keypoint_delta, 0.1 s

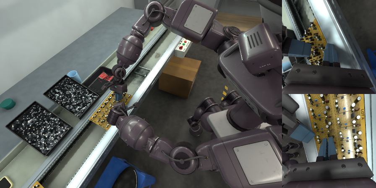R -209 682 482, -17 88 -45, -85 10 52, 3. L -172 703 421, 6 72 70, 18 68 -71, 0. Camera 1481, -8 80 59, 100 10 0

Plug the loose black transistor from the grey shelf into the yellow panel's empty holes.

R500501500496500502504499498 L500502500
